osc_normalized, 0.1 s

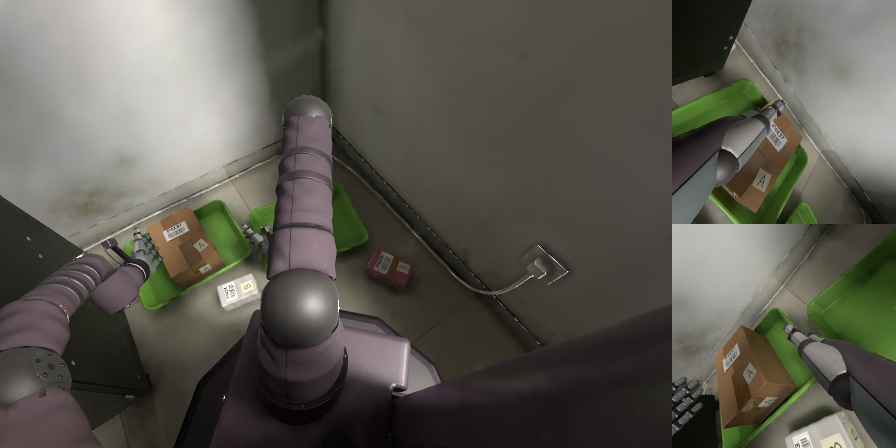R 370 -419 154, 85 44 -29, 23 -81 -54, 31, tips 61 119 83, 27 159 110, 4 170 116, -18 161 111, -41 136 96. L 512 -419 252, -34 -89 -30, -80 10 59, 32, tips 61 -118 83, 27 -159 110, 4 -171 116, -18 -161 111, -41 -134 99. Camera -15 -69 1032, 10 -51 -86, -98 -19 0

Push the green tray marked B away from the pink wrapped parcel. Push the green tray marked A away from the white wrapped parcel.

[-0.144, 0.020, 0.003, 0.005, 0.005, 0.005, 0.45, 0.000, 0.000, 0.000, 0.000, 0.000, 0.000, 0.000, 0.000, 0.000, 0.000, 0.000, 0.000, 0.000, 0.000, 0.000, -0.098, 0.026, -0.012, 0.009, 0.012, 0.007, 0.45, 0.000, 0.000, 0.000, 0.000, 0.000, 0.000, 0.000, 0.000, 0.000, 0.000, 0.000, 0.000, 0.000, 0.000, 0.000]
